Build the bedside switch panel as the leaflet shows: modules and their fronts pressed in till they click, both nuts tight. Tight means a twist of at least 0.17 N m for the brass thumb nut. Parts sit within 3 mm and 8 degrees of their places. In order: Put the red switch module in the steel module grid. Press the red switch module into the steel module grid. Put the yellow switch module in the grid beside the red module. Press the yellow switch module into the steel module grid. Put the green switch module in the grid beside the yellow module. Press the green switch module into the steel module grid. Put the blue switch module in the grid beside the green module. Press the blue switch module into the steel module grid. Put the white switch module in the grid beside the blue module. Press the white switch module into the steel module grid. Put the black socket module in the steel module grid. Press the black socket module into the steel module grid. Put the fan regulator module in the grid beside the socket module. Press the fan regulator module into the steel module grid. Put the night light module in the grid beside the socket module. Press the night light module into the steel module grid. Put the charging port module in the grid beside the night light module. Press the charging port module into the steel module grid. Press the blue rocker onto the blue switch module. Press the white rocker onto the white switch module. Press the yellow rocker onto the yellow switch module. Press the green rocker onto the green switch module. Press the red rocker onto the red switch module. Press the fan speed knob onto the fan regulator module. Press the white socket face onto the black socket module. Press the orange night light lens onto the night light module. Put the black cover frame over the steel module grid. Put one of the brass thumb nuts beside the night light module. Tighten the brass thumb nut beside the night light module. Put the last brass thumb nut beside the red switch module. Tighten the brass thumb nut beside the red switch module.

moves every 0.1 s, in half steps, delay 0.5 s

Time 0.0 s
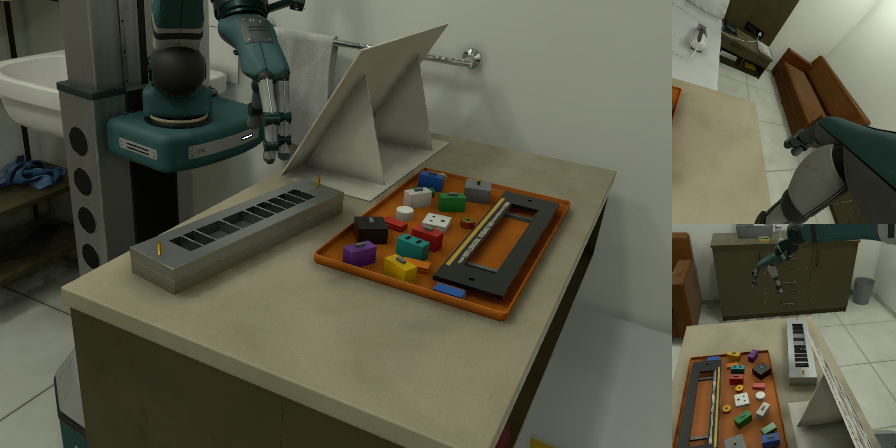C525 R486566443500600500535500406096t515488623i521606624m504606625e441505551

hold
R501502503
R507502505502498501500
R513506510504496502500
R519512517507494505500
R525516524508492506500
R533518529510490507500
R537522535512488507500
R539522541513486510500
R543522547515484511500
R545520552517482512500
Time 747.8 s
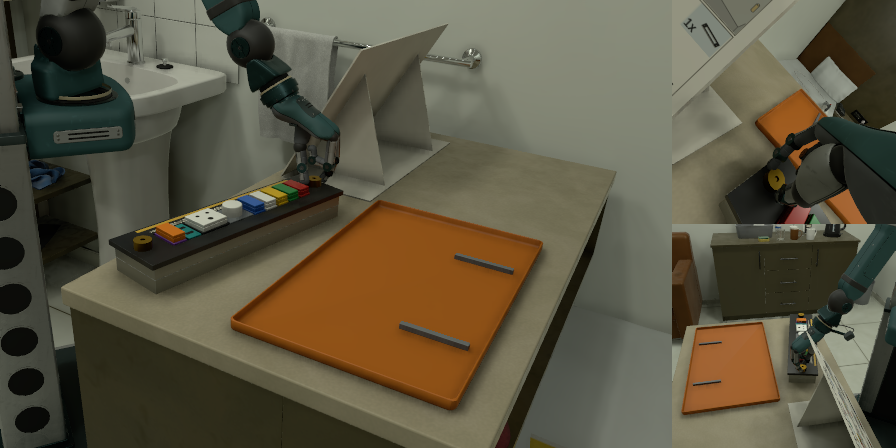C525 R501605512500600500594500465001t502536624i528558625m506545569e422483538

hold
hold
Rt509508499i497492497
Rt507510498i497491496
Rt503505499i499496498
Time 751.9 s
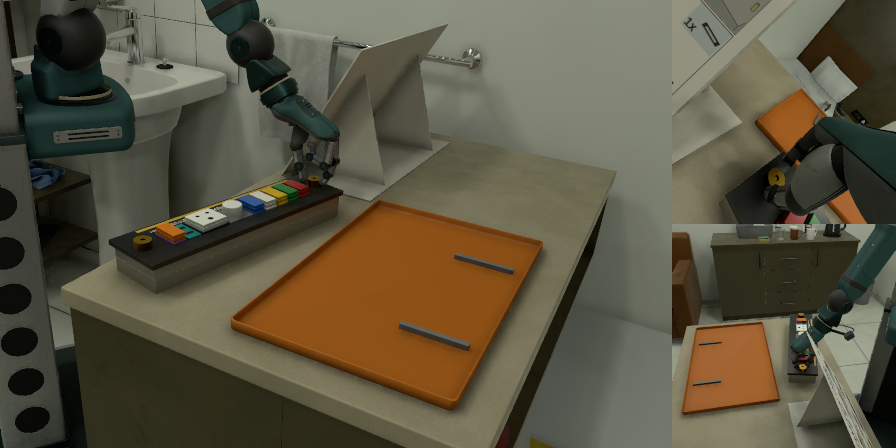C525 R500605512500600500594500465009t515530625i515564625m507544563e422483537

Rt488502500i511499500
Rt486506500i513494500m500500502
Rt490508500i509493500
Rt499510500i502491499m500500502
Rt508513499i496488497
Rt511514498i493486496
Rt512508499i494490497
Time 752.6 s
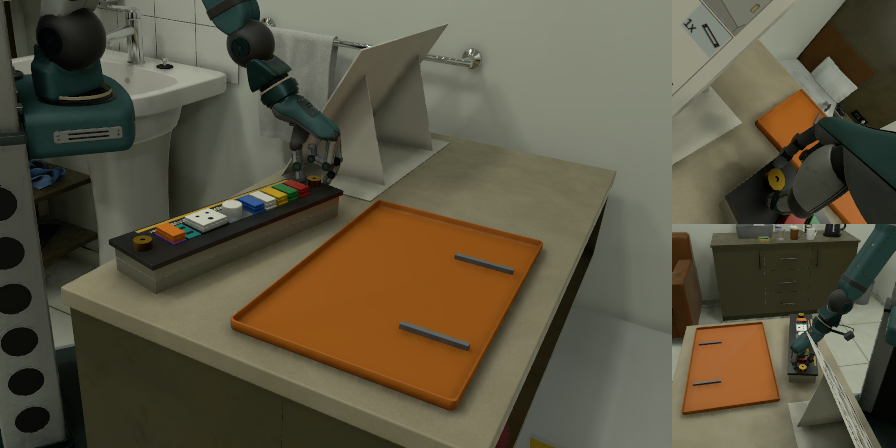C525 R501605512500600500594500466014t505527625i524566625m507544567e422483538

Rt512507499
Rt512508499i494490496m500500501
Rt512509498
Rt513510497i494489495
Rt513511496i495489495
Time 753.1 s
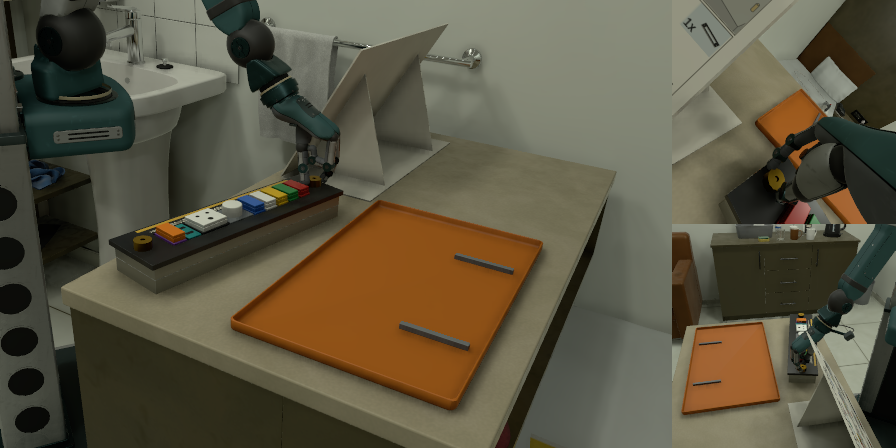C525 R501605512500600500594500465000t502537625i528558625m507544569e422483538

Rt513512496i495488495
Rt512513496
Ri498487496
Rt504498500i497502500
Rt503495500i498505500
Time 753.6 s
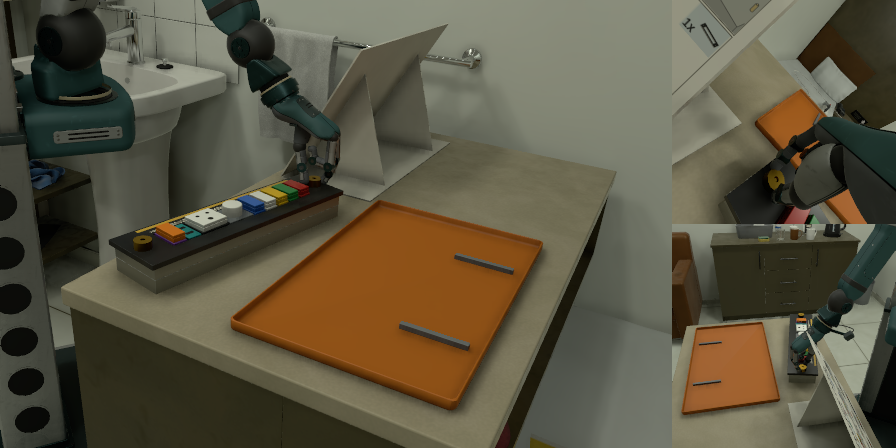C525 R501605512500600500594500465005t506533625i522561626m507544570e422483537

Ri500505500
R500500500t498497500i504503500
Rt491501500i509500500
Rt487505500i513495500
Rt488507500i512493500
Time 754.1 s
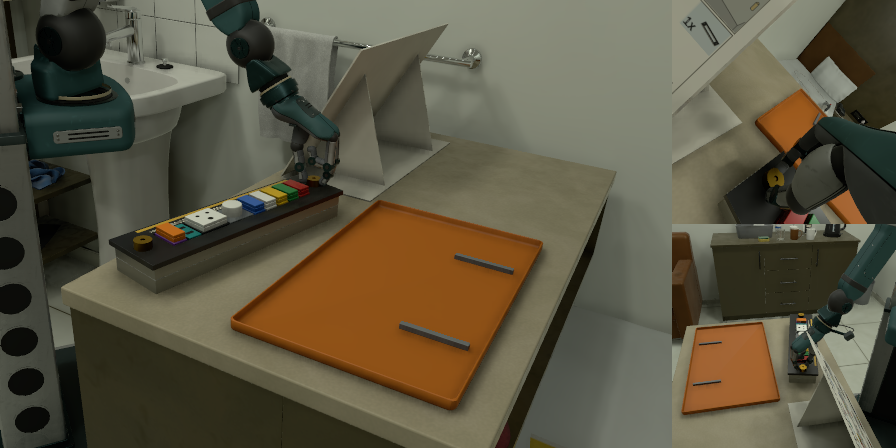C525 R501605512500600500594500465010t512529625i515564625m507544570e422483537

Rt495508499i505492499
Rt504511499i497490498
Rt510514498i493487496
Rt513509500
Ri495490497
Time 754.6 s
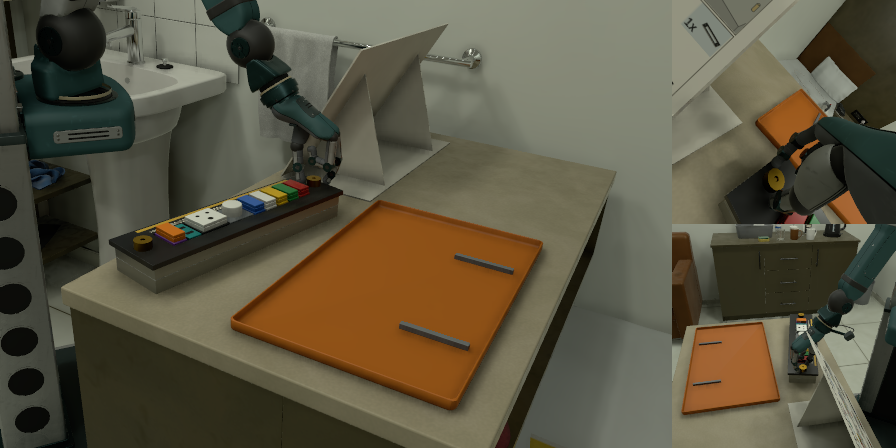C525 R501605512500600500594500466011t503528625i527565626m507544570e422483538

Rt512507499i495490496
Rt512508498i494490496
Rt512509497i494489495
Rt512510496i493489495
Rt512511496
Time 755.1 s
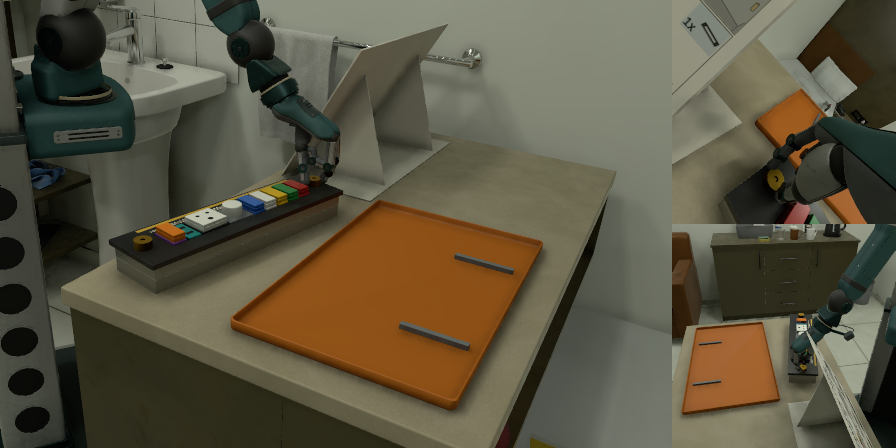C525 R501605512500600500594500465000t502536625i528558625m507544570e422483537

Rt512512496i496488495
Rt511513496i498488496
Rt505499500i497502500
Rt504497500i498504500
Rt503495500i499506500
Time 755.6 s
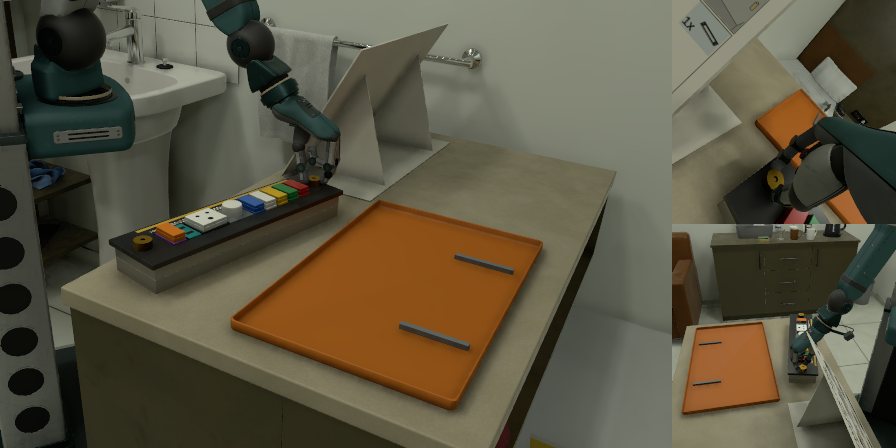C525 R501605512500600500594500465005t507533624i521561625m507544570e422483537

Rt501496500i502504500
Rt494499500i507502500
Rt488504500i512497500
Rt487507500i513493500
Rt492508500i508492500
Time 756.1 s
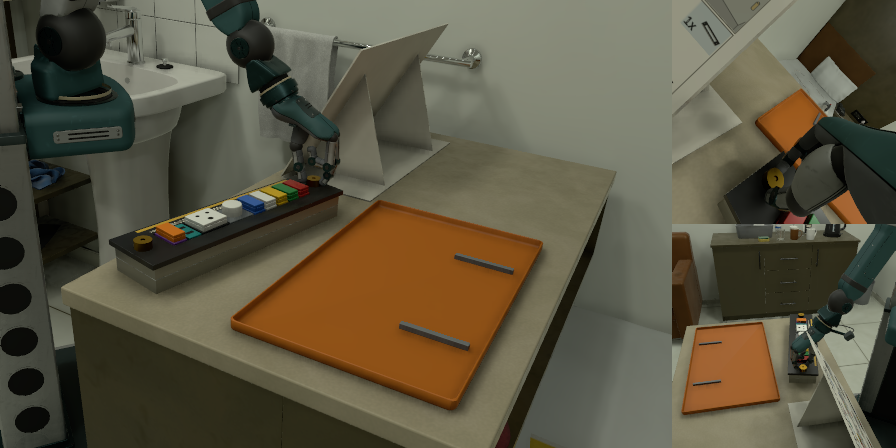C525 R500605512500600500594500466012t512528625i515565625m507544570e422483537

Rt500510500i500491499
Rt508513499i494488497
Rt511514498i493487496
Rt512508499i494490497
hold
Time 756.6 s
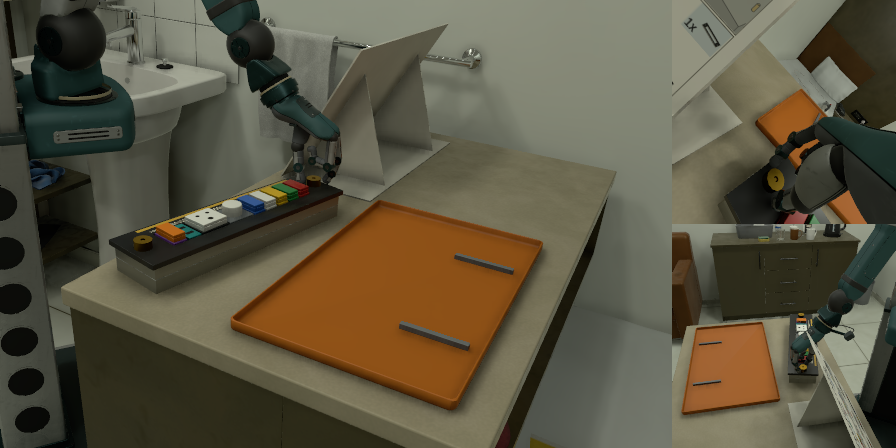C525 R501605512500600500594500466009t501530625i529563625m507544570e422483538

Rt512507499i495490496
Rt512508497i494490495
Rt513509497
Rt513511496i495489495
Rt513512496i496489496
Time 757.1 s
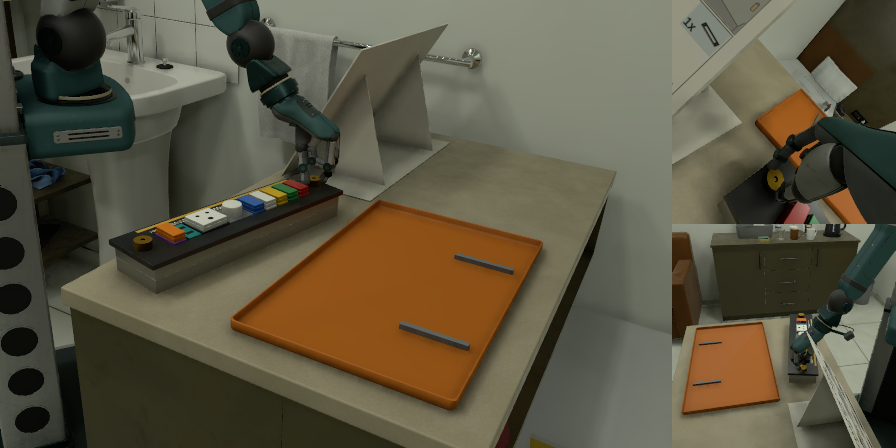C525 R501605512500600500594500465000t502537625i527558626m507544570e422483537

Ri496489496
Rt511513496
Rt506497500i498504500
Rt505494500i499507500
Ri500507500
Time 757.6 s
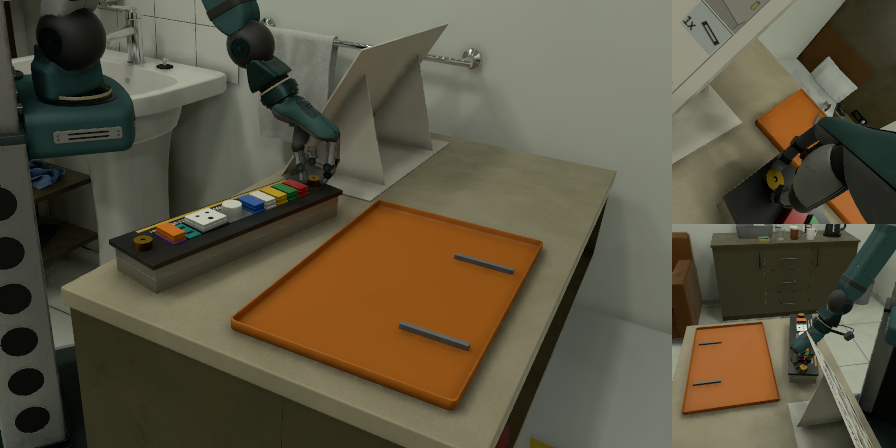C525 R501605512500600500594500466005t507533624i520560625m507544570e422483537

R500500500t498498500i505504500
Rt490502500i510499500
Rt486506500i513495500
Rt489508500i511493500
Rt497509500i504492500
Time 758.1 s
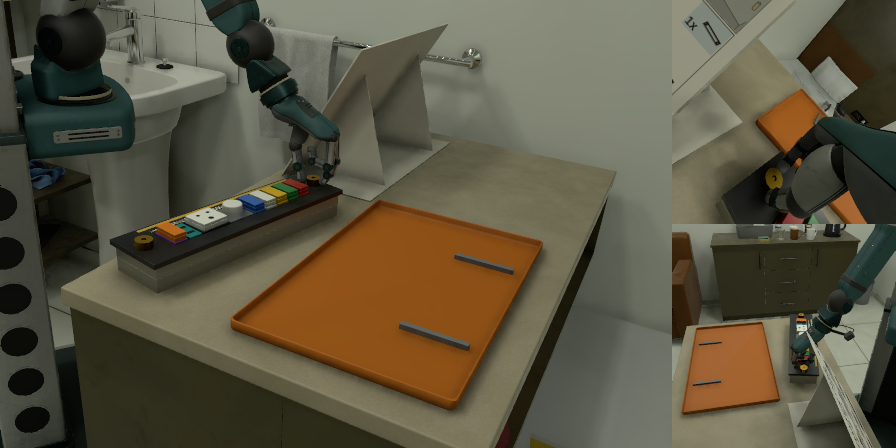C525 R500605512500600500594500466013t512527624i515565625m507544570e422483537

Rt506512499i497489498
Rt511514499i492486497
Rt512508500i493490497
R500500500
Rt511506499i495491496
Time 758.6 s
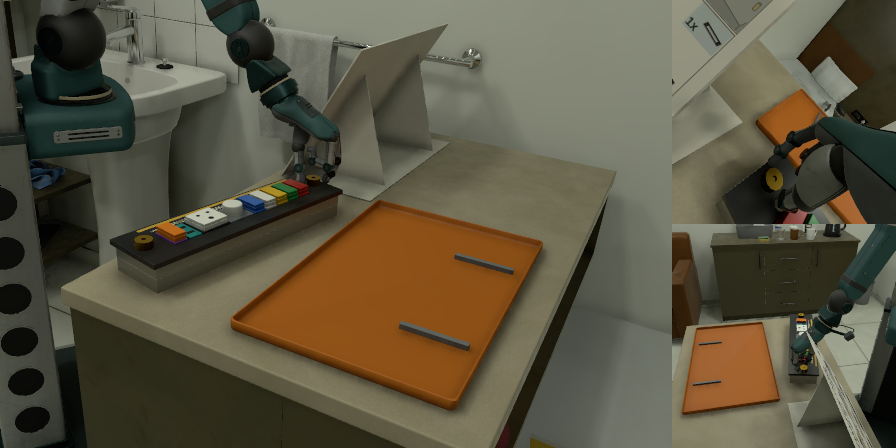C525 R500605512500600500594500466007t499531625i530562625m507544570e422483538

Rt512507498i495491496
Rt513508497i495491495
Rt514509497i495490496
Rt514509497i495490496
Rt515510497i496490496
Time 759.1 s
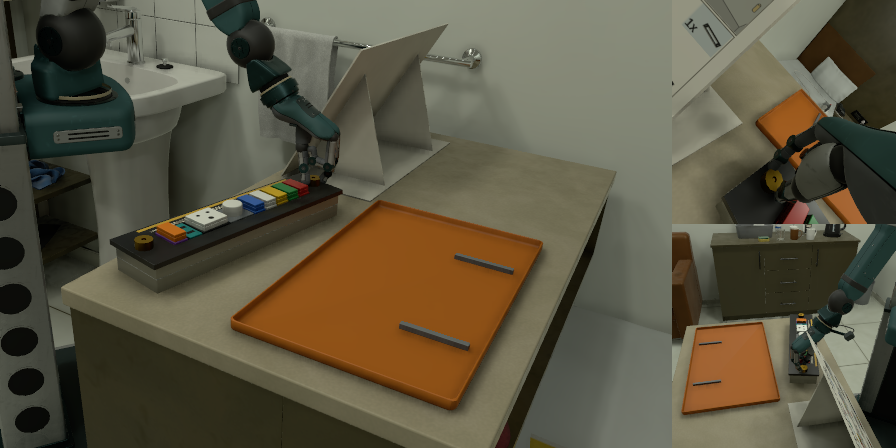C525 R501605512500600500594500466000t503537625i526558626m507544570e422483538

Ri497489496
Rt504506498i499495498
Rt501497500i499505501
Rt500488502i498514503
Rt500485502i498516503
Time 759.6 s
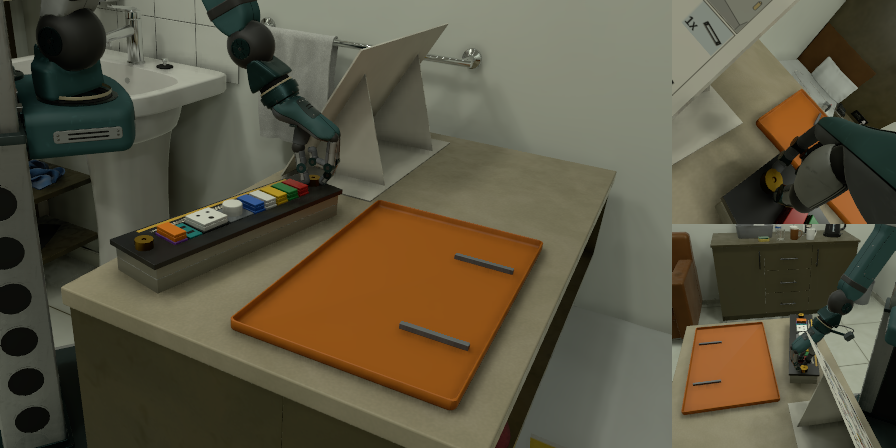C525 R501606512500600500594500466000t508536623i519558624m507544570e422483537

hold
hold
Ri500501500
hold
hold
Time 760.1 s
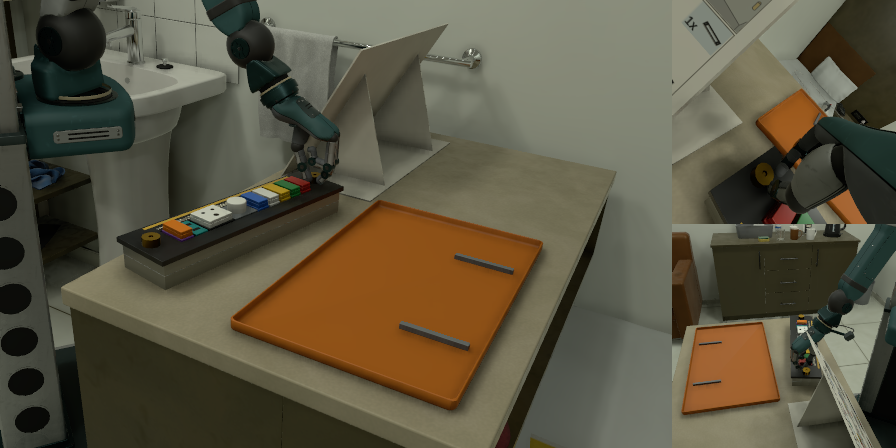C525 R501605512500600500594500466004t514534623i516561624m507544570e422483537

Rt501500500m499500502
hold
Rm500500502
R500498500m500500502
R498494499
R498490499
R499486502m500499501
R499482502498498499500
R500480504497494501500
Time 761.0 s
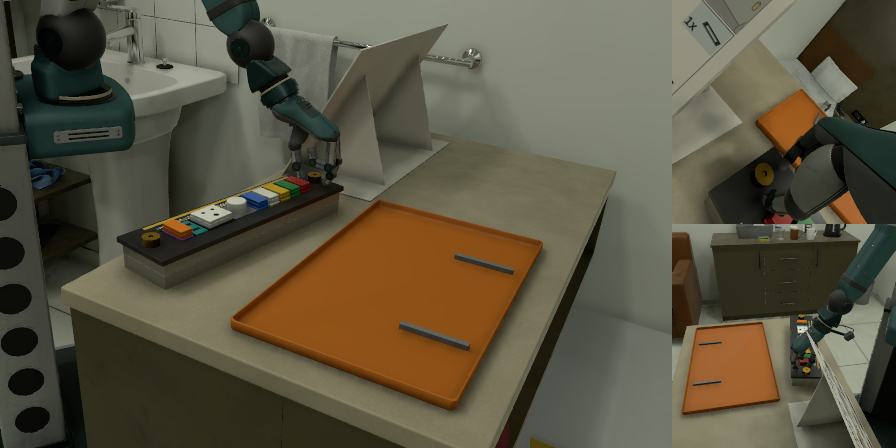C525 R501605512500600500594500465017t515525624i515569625m506544572e422483537

R499486508495492502500
R500492511493488501500
R499498513493486501500
R499500513493486501500
R499500513493486501500
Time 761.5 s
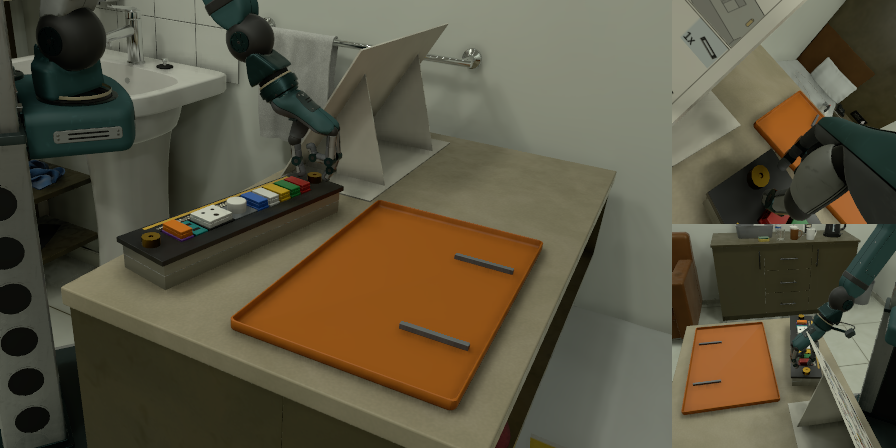C525 R500602512500600499594500466016t515525624i515569625m506543574e420482538

R500500511493488501500
R500500511494490499500
R501500509496492500500
R501500507496494500500
R502500505
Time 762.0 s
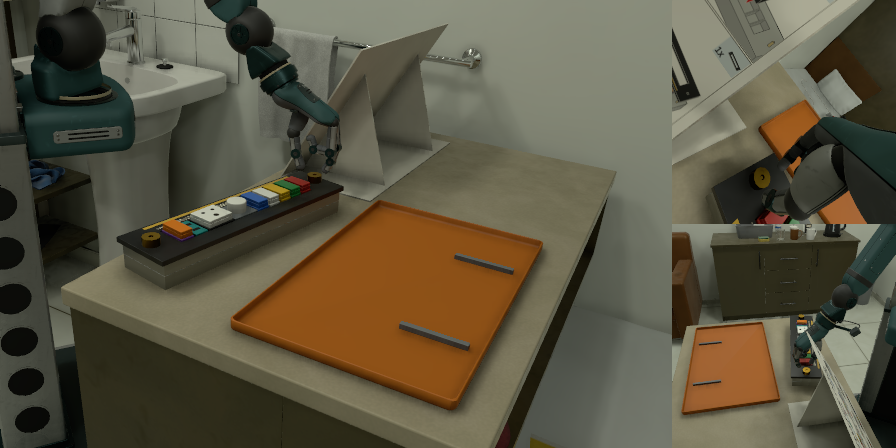C525 R500601515499600494597499475016t515525624i515569625m506543574e418481540

R500500504498498499500
hold
hold
hold
Ri500501500
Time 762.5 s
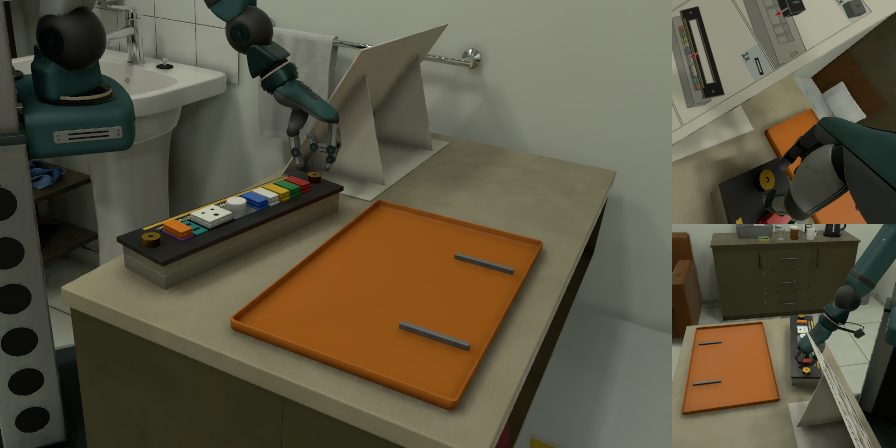C525 R500600517500599488599498485016t515525624i515569625m506543574e417480541

Rt500494501i500509502m500501507
Rt500484502i502521502m499508528
Rt500472500i505529500m497534546
Rt500471498i506521499m500556541
Rt500479497i505515497m501548521
Rt500489498i504508498m502525504
Rm501513500
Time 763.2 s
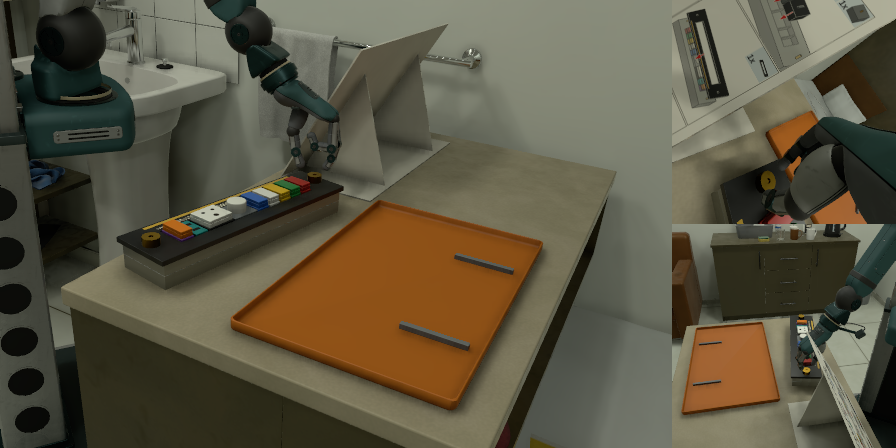C525 R500601517500599487599498486019t515524625i515571626m506543576e417480541

hold
hold
Rt500509501i500490501m500490499
Rt500516501i500488501
Rt500514501i500488500m500489500
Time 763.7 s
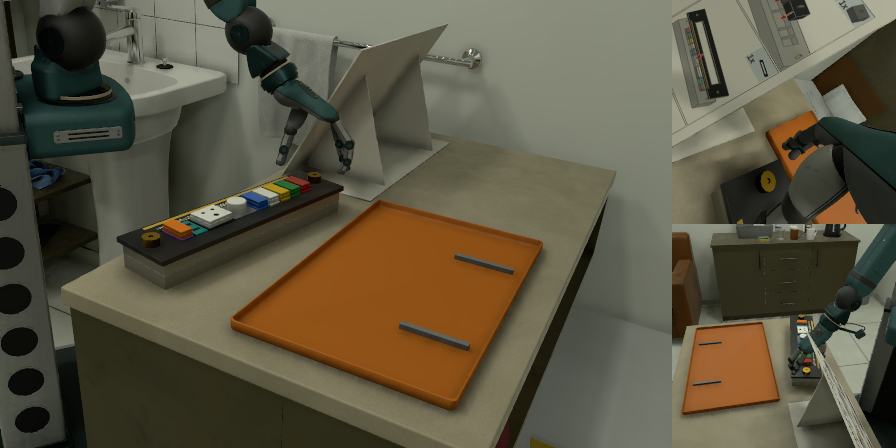C525 R500601517500599487599498486096t515489623i522602625m506598626e417480541

Rt500512500i500490500m500488500
Rt500512500i500489500m500488500
Rt500512500i500489500m500488500
Rt500511500i500489500m500488500
Rt500510500i500489500m500488500
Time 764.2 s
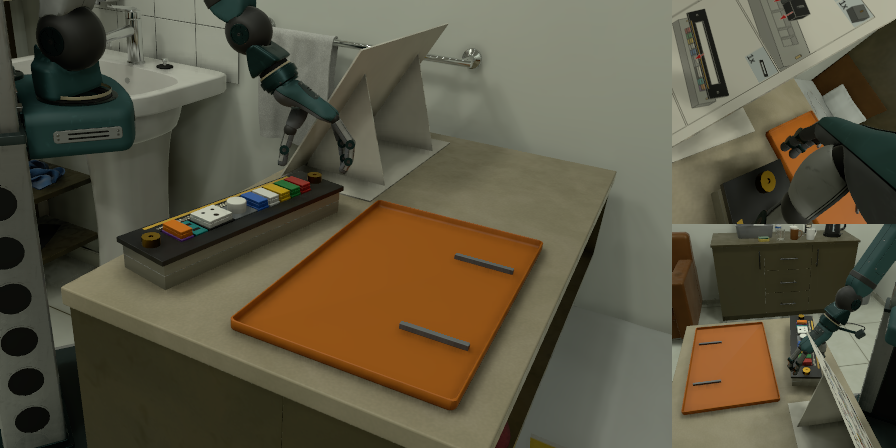C525 R500601517500599487599498486084t515497624i524596626m506597625e417480541

Rt500505500i500497500m500497500
Rt500506499i500496499m500496499
Rt500501500i500497500m500497500
Rt500503499i500497499m500497499
Rt501516497i499491499m500492498
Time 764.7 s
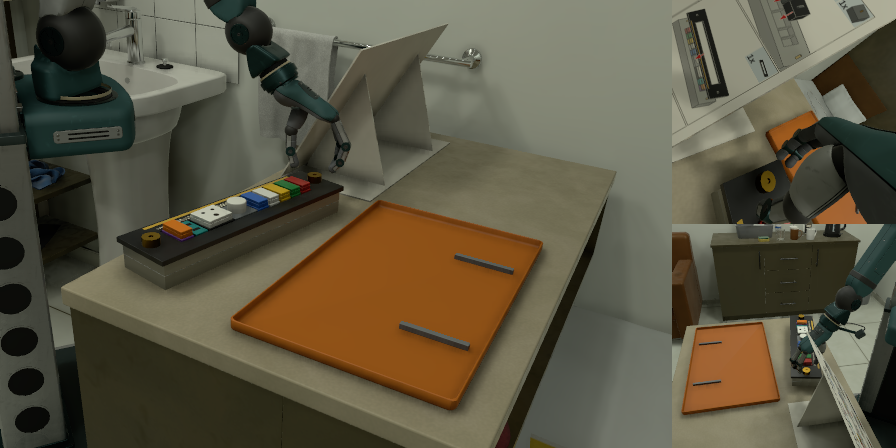C525 R500601517500599487599498486048t515516625i524579626m506579626e417480541

Rt500502500i500499500m500499500
Rt501509498i500495499m500495499
Rt500493502i501502501m500502502
R500502500m500502501
Ri500503501
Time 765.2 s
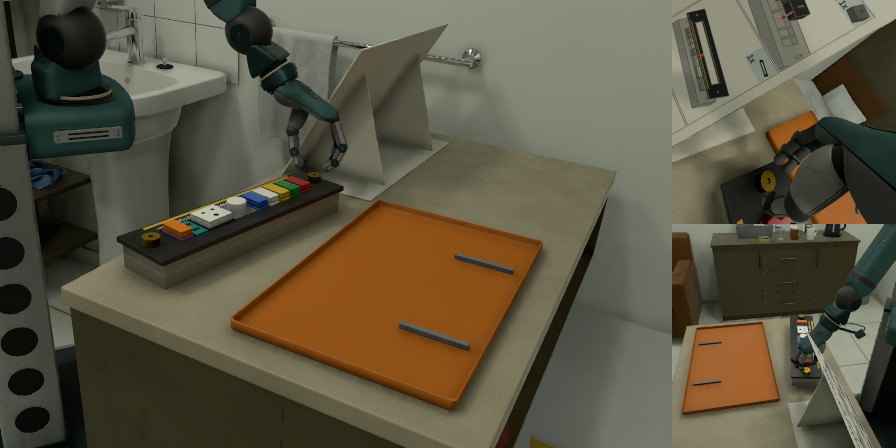C525 R500601517500599487599498486034t515522624i524572625m506571625e417480541

R502504501
R502506501
R502506501
R501508498
R501510498
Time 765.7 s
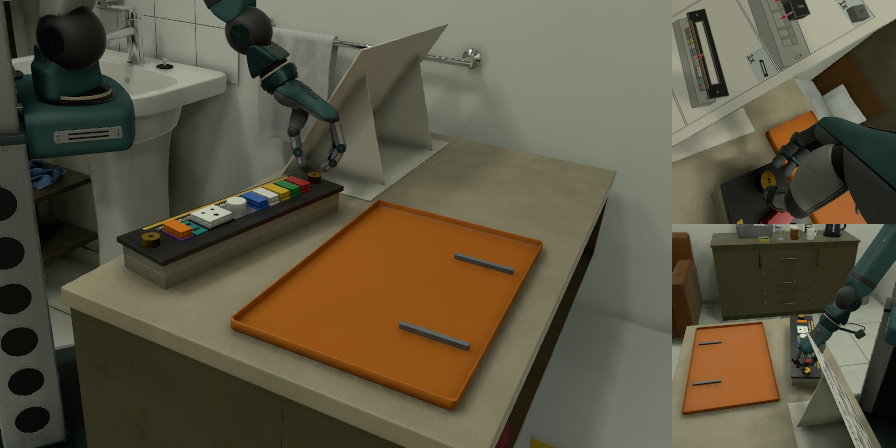C525 R500601517500599487599498486026t516527624i524568625m506568625e417480541

R502510501
R502508501
R500508500
R498506499
hold
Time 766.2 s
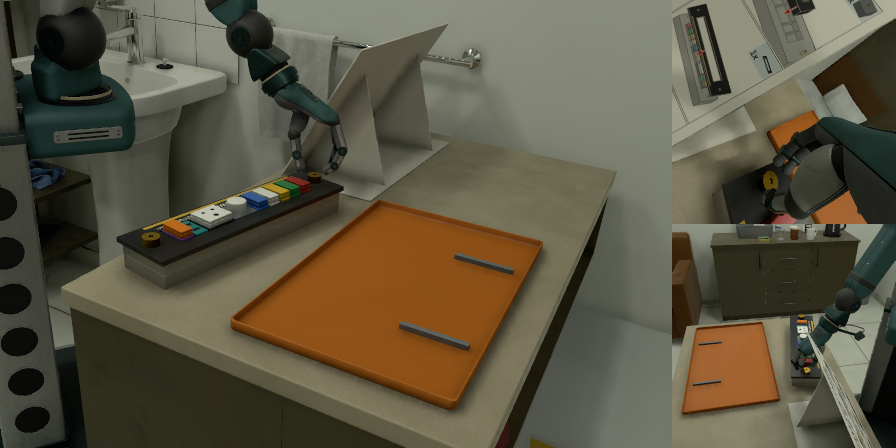C525 R500602517500599487599498486030t515525625i524569626m506569625e419481540

hold
hold
hold
hold
R500502500
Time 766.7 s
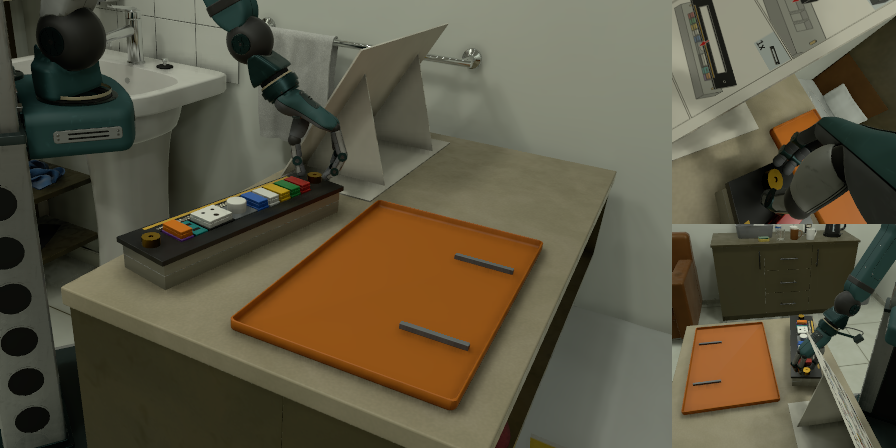C525 R500604517500599487599498486030t515525625i524569626m506569625e421482540

hold
R500502500
R500502500
R500504500
hold
R500502500
R500502500
R500504500
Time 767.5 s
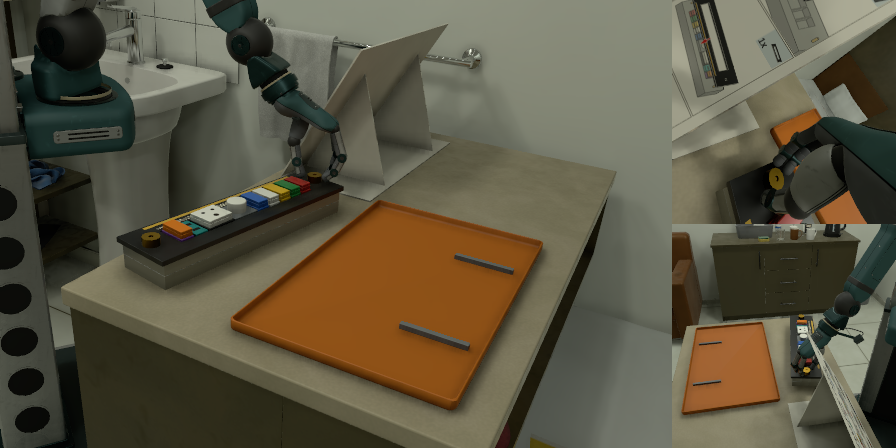C525 R500605517500599487599498486030t515525625i524569626m506569625e421482540

R500500500
Rt499500499
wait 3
Rt500500501
Rt500504501i500494500m500495500
R502498501
Rt500506500i500494500m500495500
Rt500506500i500494500m500495500
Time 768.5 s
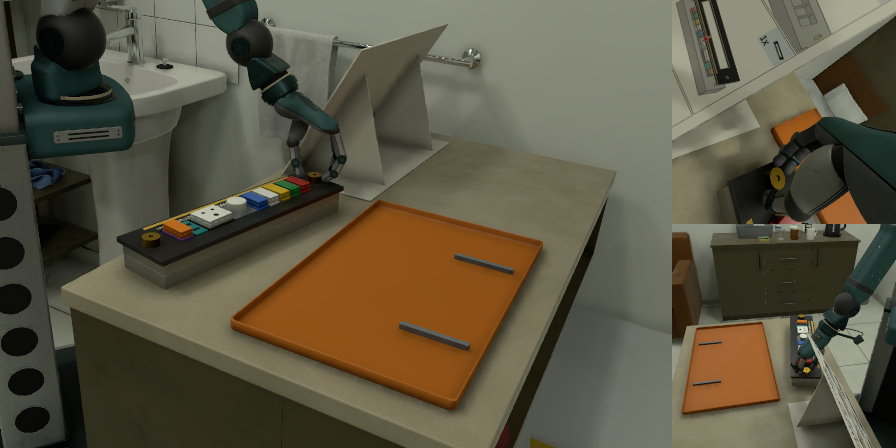C525 R500605517500599487599498486030t515524624i524569626m506569625e421482540

Rt500501500i500494500m500495500
Ri500499499m500497500
Rt502515495i499492497m500495497
Rt503529490i498487495m500490495
Rt505537484i497482493m499485492
hold
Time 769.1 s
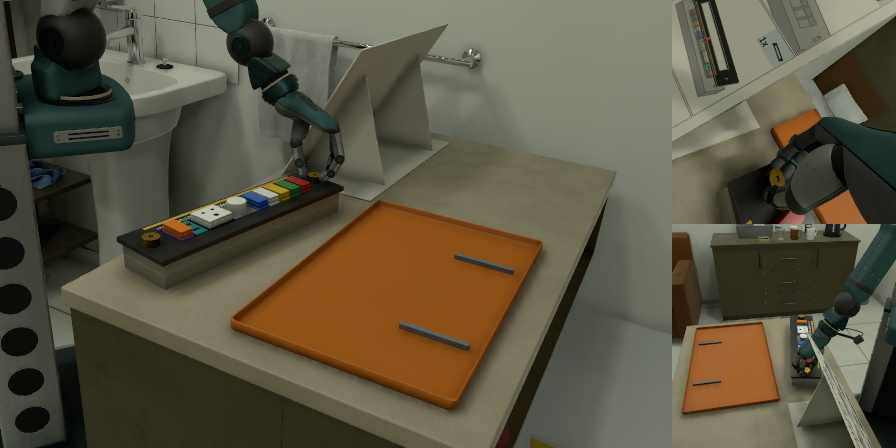C525 R501605517500599487599498486019t515529625i524563626m506563626e421482540

Ri496481492m499484492
Ri496481493
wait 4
R500500500502504501500
R501500498504508500500
R501500498507510499500
R501500498507510499500
R501500498507508499500
R501500498507508499500
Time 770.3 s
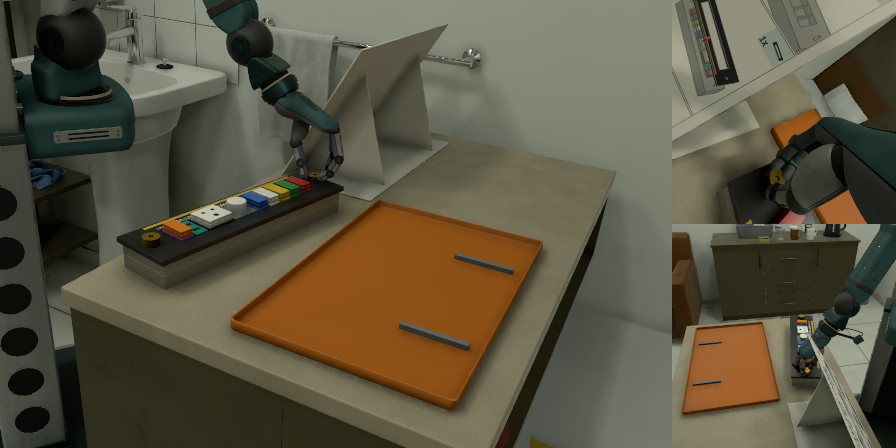C525 R500605517500599487599498486015t514531624i524562626m506561625e421482540

R499500497507510499500t508535484m499485493
R499500497507510499500
R499500497505510498500
R499502497505510498500
R499502497507510499500t510535484
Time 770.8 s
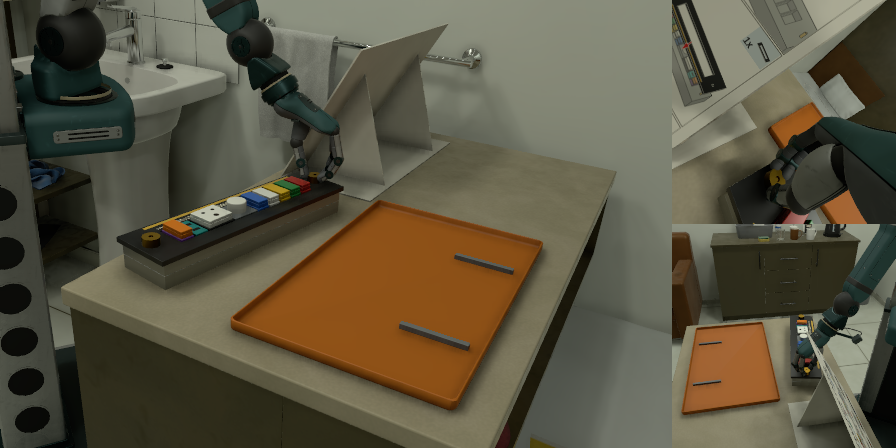C525 R501605517500600493597498478015t512531624i524561626m507561625e422482539

R500502496507510499500
hold
R499500497503504499500t512535484
R499500497503504499500
R499500497503504499500
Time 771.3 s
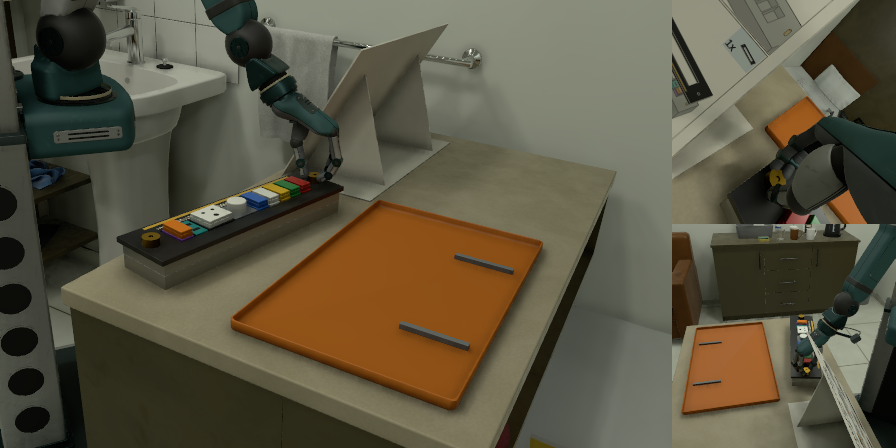C525 R501605517502600499595498469015t511532624i524561626m507562625e421482539

R499500497503504499500
R499500497503504499500
R499500497503504499500
R499500497503504499500t512535484i496481492m498483492
R499500497503504499500
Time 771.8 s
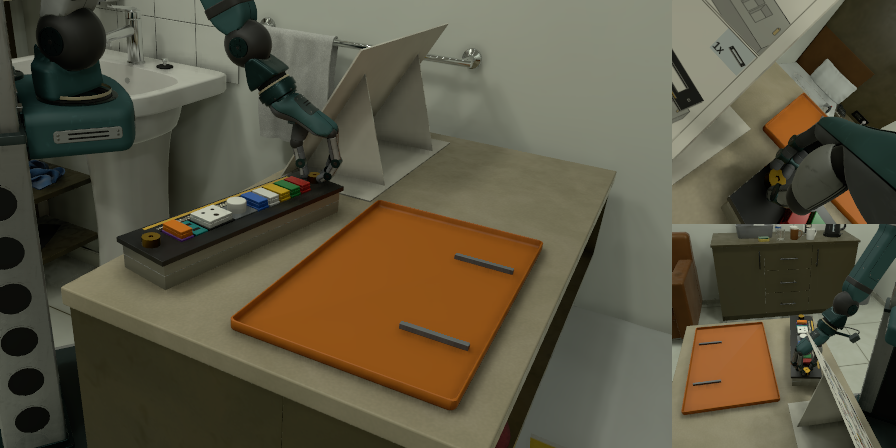C525 R500605517503600502594498465015t512532624i524561626m507562625e421482539

R499500497503504499500
R499500497503504499500t512535484m500485493
R499500497503504499500
R499500497503506499500
hold
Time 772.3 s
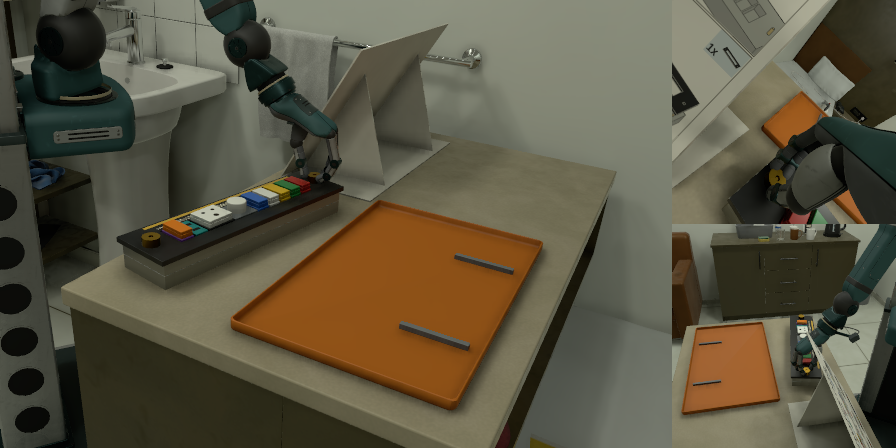C525 R500605517503600504593498462015t512532624i524561626m506562625e421482539

R499500497503504499500
R500500500500500500500
hold
hold
Rt513535484
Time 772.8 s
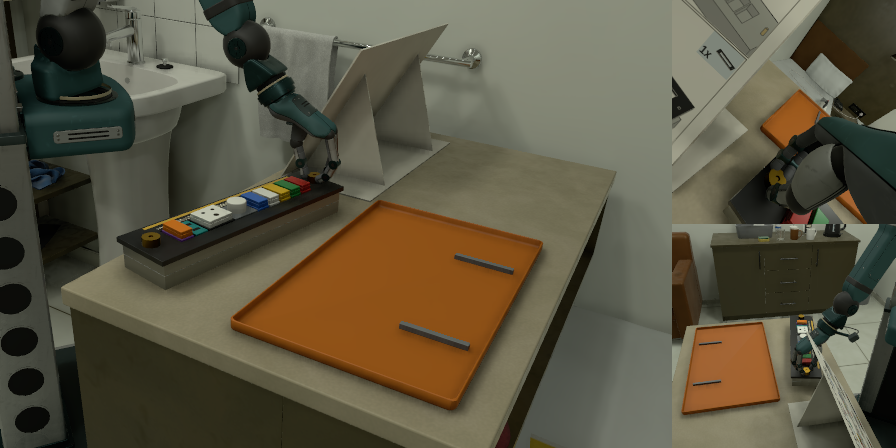C525 R500605517504600506591498459015t513532624i523561626m505561625e421482539

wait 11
Rt514535483i497480491
Rt508519494i499489496m500492497
Rt499500500i499500500m500499500
R500494500t500498500i499502500m500502500
R500484500t500496500i499504500m500504500
R500472500t502490499i500510499m500510499
R498458499t502485499i500515499m501515500
R501456498t502489500i500511500m501511501
